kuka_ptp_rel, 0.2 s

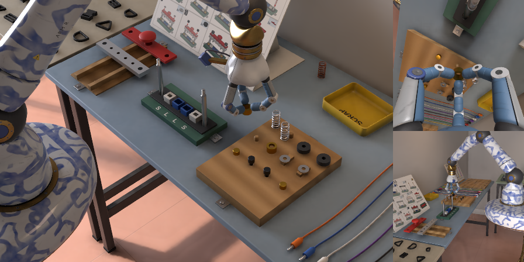R joints 17 36 0 95 1 49 -17, 536 -147 109, 1 0 -100, 100 -1 1, 17, tips 0 -17 132, 14 8 132, -14 8 132. Torso joints 534. Base. Camera -204 -871 988, 47 57 -67, 74 -67 -5

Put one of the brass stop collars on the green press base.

PTP_REL {A1 -3.26, A2 -5.43, A3 0.24, A4 3.89, A5 -0.20, A6 1.54, A7 3.58}
GRIP(2.0)
SET_thumb({thumb_x 0.0, thumb_y -1.1, thumb_z 0.2})
SET_index({index_x 1.0, index_y 0.4, index_z 0.5})
SET_middle({middle_x -1.0, middle_y 0.4, middle_z 0.6})
